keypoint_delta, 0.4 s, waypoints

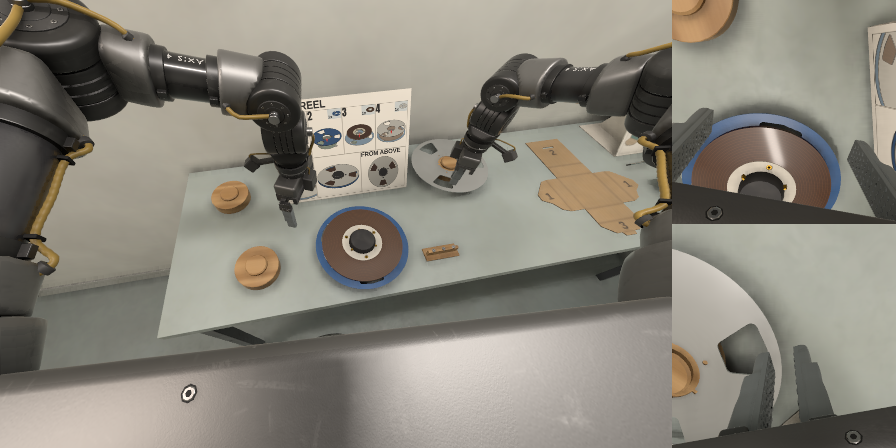R 362 539 503, 0 100 0, -41 -1 -91, 17. L -89 479 361, 0 100 0, 26 0 97, 110. Base. Head -6 58. Camera 640, 0 85 53, 100 0 0

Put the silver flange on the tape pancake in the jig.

R506532541498500498501500506 L499500501500500500501500499 B500500500
